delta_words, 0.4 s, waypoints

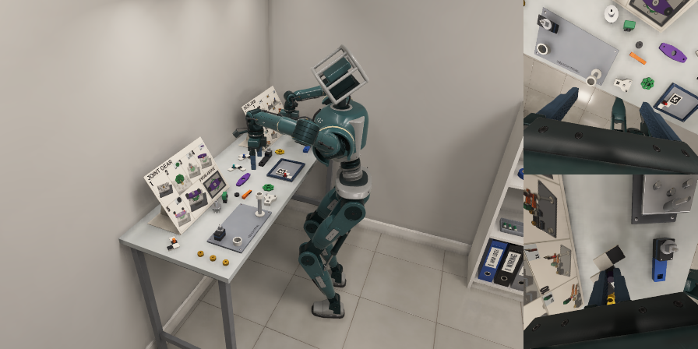R 145 995 2143, 0 100 0, 96 0 -27, 12. L -44 831 1474, 0 100 0, 21 0 98, 110. Base. Camera 1096, -1 52 85, 100 3 0

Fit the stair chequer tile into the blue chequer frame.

R right 1 up 6 away 1 tipaway 0 close 12 L right 0
